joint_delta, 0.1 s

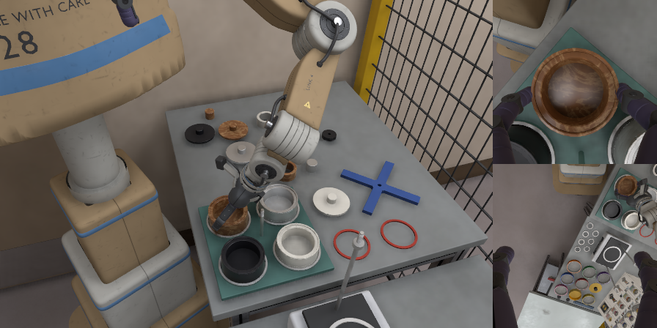R joints 150 -5 -100 83 -84 61 86, 282 -35 586, 0 0 -100, 0 100 0, 126, tips 0 -74 146, 0 74 147. L joints 55 30 -102 87 -65 -5 74, 194 209 56, -40 -14 -90, -34 94 0, 83, tips 0 50 146, 0 -49 147. Torso joints 683. Base. Camera 660 -111 740, -57 45 -69, 63 78 -1

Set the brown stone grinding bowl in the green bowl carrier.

L500500500498501500499486t500462493i500555483 B500500500
